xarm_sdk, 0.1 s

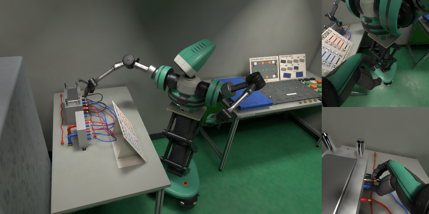R 233 -830 979, 23 -33 -92, -85 -53 -2, 22, tips 13 28 124, 23 64 125, 5 66 125, -10 43 56, -22 42 51. L 254 291 1143, -35 20 -92, 32 94 9, 29, tips 15 -25 124, 24 -69 125, 7 -68 125, -10 -40 66, -21 -39 60. Base. Camera 1541 465 2093, -76 -34 -56, -45 89 8
right.set_servo_cartesian([232.8, -830.0, 979.5, -178.5, -23.7, -58.7])
right.set_gripper_position(193)
right.move_thumb(12.9, 28.1, 124.3)
right.move_index(23.1, 64.0, 125.0)
right.move_middle(5.5, 65.9, 124.9)
right.move_ring(-9.9, 43.0, 55.5)
right.move_little(-21.7, 41.5, 50.5)
left.set_servo_cartesian([253.7, 290.8, 1142.8, 174.6, -23.2, 163.2])
left.set_gripper_position(255)
left.move_thumb(15.2, -24.9, 124.2)
left.move_index(24.1, -68.8, 124.8)
left.move_middle(6.5, -68.4, 125.3)
left.move_ring(-9.9, -40.1, 66.2)
left.move_little(-21.2, -38.9, 59.9)
base.move(0.0, 0.0, 0.0)

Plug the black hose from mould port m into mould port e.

right.set_servo_cartesian([226.4, -824.8, 978.5, -174.5, -26.0, -68.4])
right.set_gripper_position(208)
right.move_thumb(13.1, 27.5, 124.3)
right.move_index(23.1, 64.6, 125.0)
right.move_middle(5.5, 66.5, 124.9)
right.move_ring(-9.9, 41.0, 61.5)
right.move_little(-21.7, 39.5, 55.5)
left.set_servo_cartesian([253.6, 290.6, 1142.8, 174.7, -23.2, 163.2])
left.set_gripper_position(258)
left.move_thumb(15.2, -24.7, 124.2)
left.move_index(24.3, -68.6, 124.9)
left.move_middle(6.5, -69.1, 125.4)
left.move_ring(-10.0, -40.1, 66.3)
left.move_little(-21.0, -39.5, 59.3)
